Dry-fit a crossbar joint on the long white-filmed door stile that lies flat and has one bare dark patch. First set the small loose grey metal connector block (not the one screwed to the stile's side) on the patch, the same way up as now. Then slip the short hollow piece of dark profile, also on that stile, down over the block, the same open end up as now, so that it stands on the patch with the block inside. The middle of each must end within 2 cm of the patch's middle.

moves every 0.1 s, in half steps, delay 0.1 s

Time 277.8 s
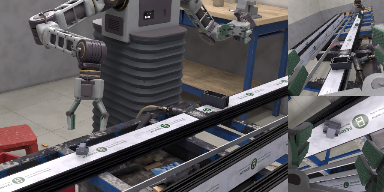C520 R462647573497594467600500492084e411593679 L600606736456507411410496544112e599635879

hold
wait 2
R501496506
R499492507
R501492506
hold
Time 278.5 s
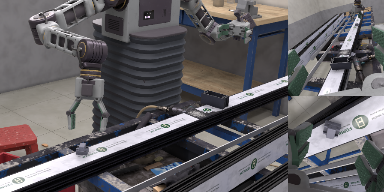C520 R462646573497594467600500492084e411593679 L600606736456507411410496544112e599635879

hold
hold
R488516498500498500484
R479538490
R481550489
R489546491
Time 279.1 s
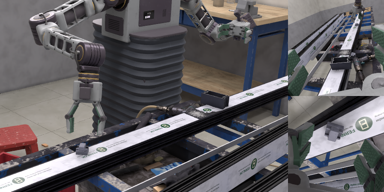C520 R460650572497594467600500493073e411594679 L600606736456507411410496544112e599635879

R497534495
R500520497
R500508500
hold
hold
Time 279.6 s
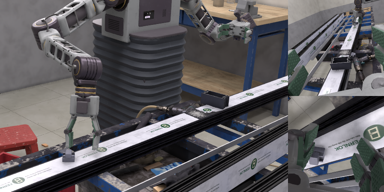C520 R459659570498594467600500493068e413598679 L600606736456507411410496544112e599635879

hold
R501478508500500500516
R501460511
R500452513
R500456513
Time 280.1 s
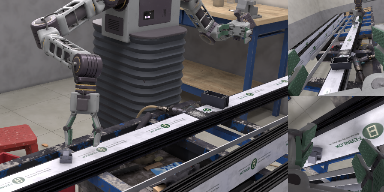C520 R459656571497594467600500493081e412597679 L600606735456507411410496544112e599635879

R499462510
R501470508
R501482506
R499490504
hold
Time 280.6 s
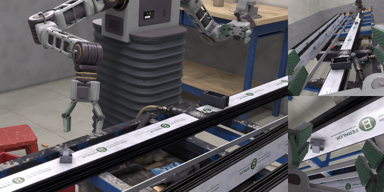C520 R459648572497594467600500493084e410593679 L600606736456507411410496544112e599635879

hold
R487498487500496500484
R473498467500492500500
R462500452498488499500
R458504447498486499500
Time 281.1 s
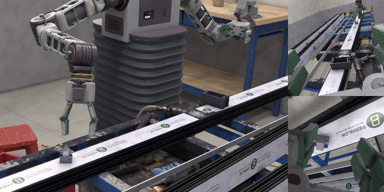C520 R455648568499594467600500497068e412594678 L600606736456507411410496544112e599635879

R463516451499486502500
R474528460499488502500
R486536476499492502500
R495534491
R500528497
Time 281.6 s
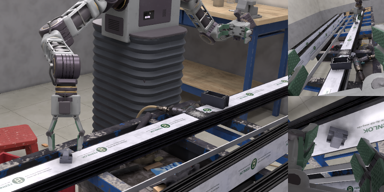C520 R448655557503595468600500507068e422599674 L600606736456507411410496544112e599635879

R499520502
hold
R500500503
hold
hold
R500496503500500500460
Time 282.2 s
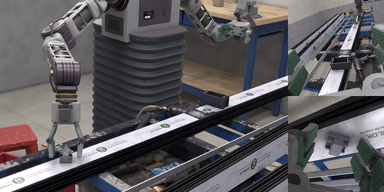C520 R448660556502594467600500507068e424601674 L600606736456507411410496544112e599635879

R499496504500500500460
R499494504498500499460
R499494504498500499467
R500494503500500500500
hold
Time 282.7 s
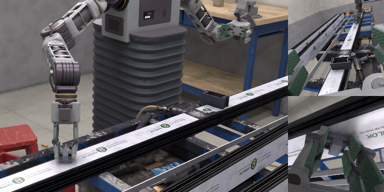C520 R448659556503594467600500507035e424601674 L600606736456507411410496544112e599635879

hold
hold
R499496504
hold
hold
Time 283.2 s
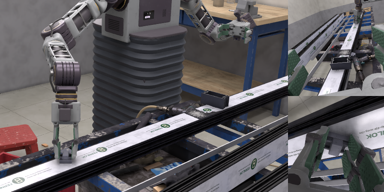C520 R448659556502594467600500507035e424601674 L600606736456507411410496544112e599635879

R505476507500498500500
R511456515500496500500
R533450535500494500500
R556460555500490500500
R571476567500486500500e459482518
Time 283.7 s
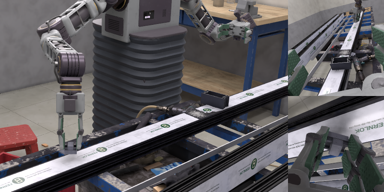C520 R453652561503594467599500510035e420599675 L600606736456507411410496544112e599635879

R576488574500484500500e463482516
R581496578501484498500
R581498578501484498500
R581496575501486498500
R582496576501486498500
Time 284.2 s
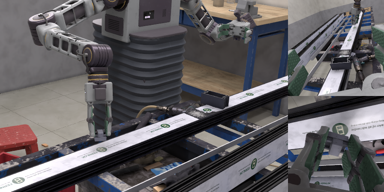C520 R474651579507594467597501524035e410594680 L600606736456507411410496544112e599636879

R581496578501484498500
R579496577500484500500
R579496577500484500500
R582496576501486498500
R581496575501486498500
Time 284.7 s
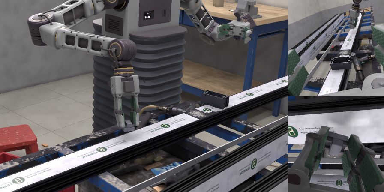C520 R495651599512594469593500537035e409595680 L600606736456507411410496544112e599635879

R578496575500486500500
R579498577500486500500
R581496578500484500500
R579496577500484500500
R578496575500486500500
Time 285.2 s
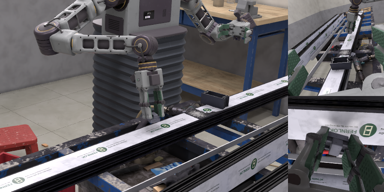C520 R516651619516594470587501549035e415603679 L600606736456507411410496544112e600635879

R579498574501486498500
R579498574501486498500e552534491
R579496577500484500500
R578496575500484500500
R576498574501486498500
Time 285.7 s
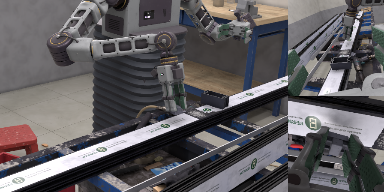C520 R537651638520594473580500560035e428612677 L600606736456507411410496544112e599635879

R573500569501488498500
R564504561498488499500
R551510551498490499500
R533518535501494498500
R519522521501496498500
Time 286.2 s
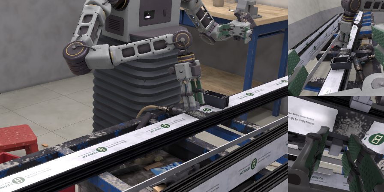C520 R554653654523594475573500568035e442620677 L600606736456507411410496544112e599635879

R508514509
R502504504
hold
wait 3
R497498500
R496498499499500502500
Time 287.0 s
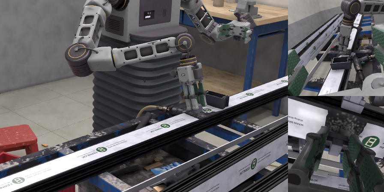C520 R556656656524594476573499569035e444622678 L600606736456507411410496544112e599635879

hold
hold
hold
R503504505
R507510511
R505514509
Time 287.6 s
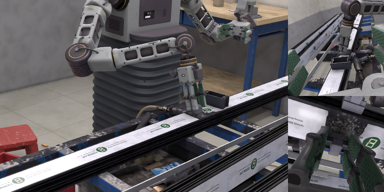C520 R556657656523594476572500569035e444622678 L600606736456507411410496544112e599635879

R502512507
R499508504
R500504503
hold
hold
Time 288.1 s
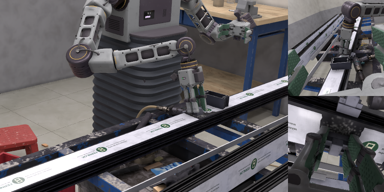C520 R557659657523594476572500569035e445624679 L600606736456507411410496544112e599635879

hold
R499502502500500500517
hold
hold
hold
R497484500500500500532
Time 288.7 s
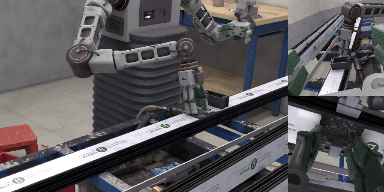C520 R557660657523594476572500569052e445624679 L600606736456507411410496544112e599635879

R497462500
R502440504500498500500
R507424514500496500500
R522432529500492500500
R544456553502488501500
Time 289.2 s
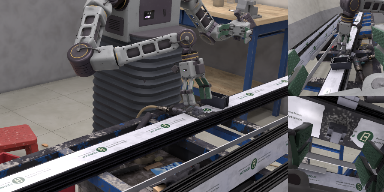C520 R558649658523594476572500570084e447622677 L600606736456507411410496544112e599635879

R557482569502488501500
R562496573502488501500
R554500566502490501500
R546500557502492501500e555504506
R537500544500494500500
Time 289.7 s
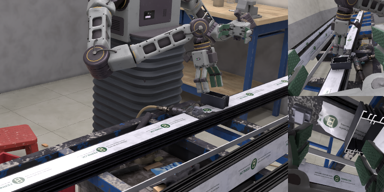C520 R571644674524595480564500577084e463624678 L600606736456507411410496544112e599635879

R529500534500494500500
R516500524
R507496511
hold
hold
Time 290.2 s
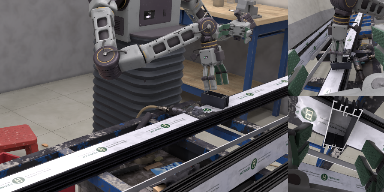C520 R578645682524595481561501579084e470625679 L600606736456507411410496544112e599635879

hold
hold
R501520498500500500494
R505542497
R507550495
R507542495
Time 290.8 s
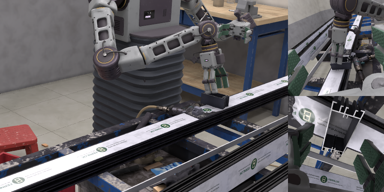C520 R579649681524595481561500579078e470626680 L600606736456507411410496544112e599635879

R504532495
R503522497500498497500
R500510500
hold
hold
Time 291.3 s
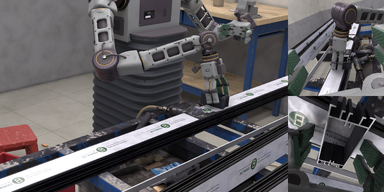C520 R581658680525595481560500580078e469628681 L600606736456507411410496544112e599635879

R497498500500500500460
R497498500500500500460
R497498500500500500460
R497496500500500500474
hold
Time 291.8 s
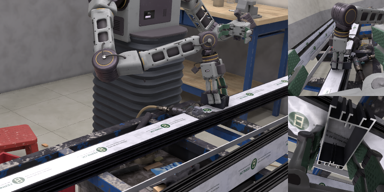C520 R580658680525595481560500580045e469628681 L600606736456507411410496544112e599635879

hold
hold
hold
R497478500500502500500
R495456496500504500500
R483442480500506500500
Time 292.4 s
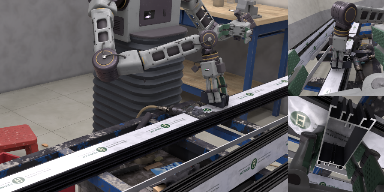C520 R580655680525595481561500579045e469628681 L600606736456507411410496544112e599635879

R467444462500510500500
R449466439500512500500
R441490427500512500500
R441504427500512500500
R447504435500512500500e452486489
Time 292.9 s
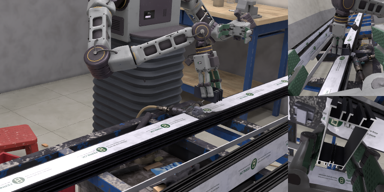C520 R570647666523595479568500573045e462624678 L600606736456507411410496544112e599635879

R457504448500510500500
R467500459500506500500
R476500472
R483498480499502502500
R489498491
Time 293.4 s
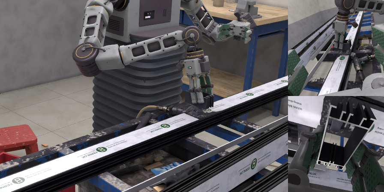C520 R561649654522595478572500569045e452621676 L600606736456507411410496544112e599635879

hold
hold
hold
R500508503
R502518501
R502524501
